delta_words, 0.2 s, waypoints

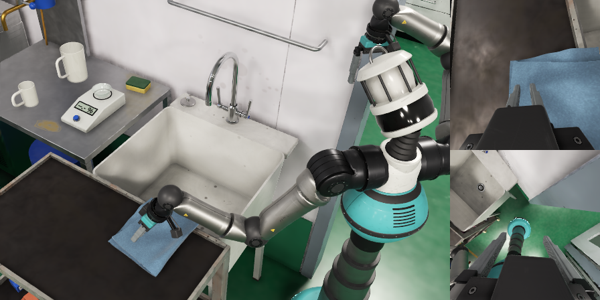R 464 785 1190, 0 100 0, 97 0 24, 80. L -212 1155 849, -47 88 8, 51 19 84, 20. Camera 2072, 3 68 73, 100 -4 0

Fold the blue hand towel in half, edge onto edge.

R right 0 L right 5 up 24 away 8 tipnear 2 cw 1 tipleft 3 open 6
